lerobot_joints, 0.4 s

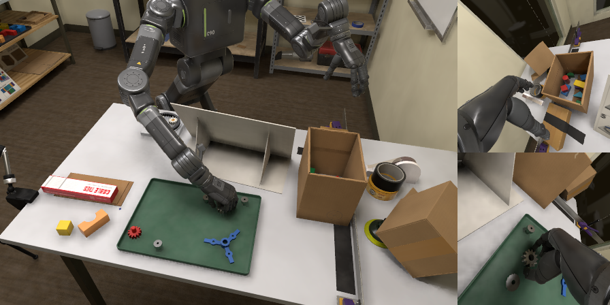R joints 64 45 -82 52 115 -43 -57, 584 -348 23, 0 0 -100, 72 70 0, 30, tips 15 16 124, 15 78 125, 6 44 74, -10 40 66, -22 39 60. L joints 72 4 -30 76 19 -103 29, 622 83 351, 0 0 -100, -100 0 0, 96, tips 15 12 123, 21 -106 124, 4 -106 125, -13 -107 122, -28 -104 102. Torso joints 305. Base. Camera 1117 -747 871, -58 45 -67, 60 80 2
{"right_j1.pos": 63.8, "right_j2.pos": 45.4, "right_j3.pos": -81.8, "right_j4.pos": 51.9, "right_j5.pos": 114.6, "right_j6.pos": -42.5, "right_j7.pos": -57.0, "right_grip.pos": 31, "right_thumb_x.pos": 14.9, "right_thumb_y.pos": 15.9, "right_thumb_z.pos": 124.1, "right_index_x.pos": 14.8, "right_index_y.pos": 77.5, "right_index_z.pos": 125.4, "right_middle_x.pos": 6.3, "right_middle_y.pos": 43.7, "right_middle_z.pos": 73.9, "right_ring_x.pos": -10.4, "right_ring_y.pos": 40.4, "right_ring_z.pos": 65.7, "right_little_x.pos": -21.6, "right_little_y.pos": 38.8, "right_little_z.pos": 59.8, "left_j1.pos": 71.6, "left_j2.pos": 4.2, "left_j3.pos": -29.9, "left_j4.pos": 76.2, "left_j5.pos": 19.4, "left_j6.pos": -103.0, "left_j7.pos": 28.7, "left_grip.pos": 100, "left_thumb_x.pos": 15.0, "left_thumb_y.pos": 12.0, "left_thumb_z.pos": 123.1, "left_index_x.pos": 21.1, "left_index_y.pos": -105.7, "left_index_z.pos": 124.2, "left_middle_x.pos": 4.0, "left_middle_y.pos": -106.2, "left_middle_z.pos": 125.3, "left_ring_x.pos": -12.5, "left_ring_y.pos": -106.9, "left_ring_z.pos": 121.5, "left_little_x.pos": -28.1, "left_little_y.pos": -104.4, "left_little_z.pos": 102.2, "t1.pos": 305.1, "forward.pos": 0.0, "left.pos": 0.0, "turn_left.pos": 0.0}

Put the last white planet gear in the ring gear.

{"right_j1.pos": 63.4, "right_j2.pos": 45.2, "right_j3.pos": -81.6, "right_j4.pos": 51.4, "right_j5.pos": 114.7, "right_j6.pos": -42.4, "right_j7.pos": -57.5, "right_grip.pos": 28, "right_thumb_x.pos": 14.9, "right_thumb_y.pos": 18.9, "right_thumb_z.pos": 124.1, "right_index_x.pos": 14.8, "right_index_y.pos": 74.5, "right_index_z.pos": 125.4, "right_middle_x.pos": 6.1, "right_middle_y.pos": 43.9, "right_middle_z.pos": 74.0, "right_ring_x.pos": -10.4, "right_ring_y.pos": 40.5, "right_ring_z.pos": 65.7, "right_little_x.pos": -21.4, "right_little_y.pos": 38.8, "right_little_z.pos": 59.8, "left_j1.pos": 71.6, "left_j2.pos": 4.2, "left_j3.pos": -29.9, "left_j4.pos": 76.2, "left_j5.pos": 19.4, "left_j6.pos": -103.0, "left_j7.pos": 28.7, "left_grip.pos": 100, "left_thumb_x.pos": 15.0, "left_thumb_y.pos": 12.0, "left_thumb_z.pos": 123.1, "left_index_x.pos": 21.1, "left_index_y.pos": -105.6, "left_index_z.pos": 124.2, "left_middle_x.pos": 4.0, "left_middle_y.pos": -106.2, "left_middle_z.pos": 125.3, "left_ring_x.pos": -12.6, "left_ring_y.pos": -106.9, "left_ring_z.pos": 121.5, "left_little_x.pos": -28.1, "left_little_y.pos": -104.4, "left_little_z.pos": 102.2, "t1.pos": 305.1, "forward.pos": 0.0, "left.pos": 0.2, "turn_left.pos": 0.0}
